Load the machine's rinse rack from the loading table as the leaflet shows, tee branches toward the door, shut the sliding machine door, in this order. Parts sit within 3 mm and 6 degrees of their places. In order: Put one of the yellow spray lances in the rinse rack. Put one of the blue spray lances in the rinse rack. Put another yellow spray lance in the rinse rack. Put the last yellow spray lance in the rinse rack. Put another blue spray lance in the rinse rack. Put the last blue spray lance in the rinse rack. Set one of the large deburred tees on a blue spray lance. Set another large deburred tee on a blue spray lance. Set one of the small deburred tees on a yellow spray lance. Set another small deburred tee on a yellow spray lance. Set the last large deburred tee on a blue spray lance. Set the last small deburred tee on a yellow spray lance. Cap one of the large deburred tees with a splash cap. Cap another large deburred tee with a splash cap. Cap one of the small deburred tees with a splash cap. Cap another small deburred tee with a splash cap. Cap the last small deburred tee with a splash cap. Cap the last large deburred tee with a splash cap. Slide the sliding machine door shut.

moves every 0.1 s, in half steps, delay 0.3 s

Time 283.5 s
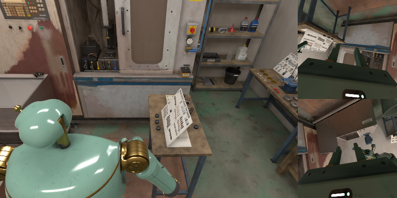C537 R442737426418555516481501402039e531717363 L382737432546554570416501555044e303694352

B493479507
B493477508
B492475509
B492473509
B491471510
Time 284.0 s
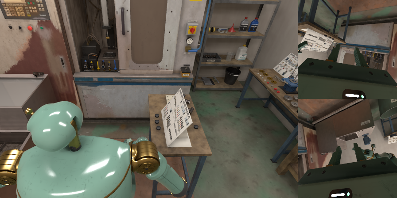C537 R451737423417555514483501401039e540717363 L391737429545554571415501553044e313694346

B491470511
B490468511
B490467511
B490465512
B489464512
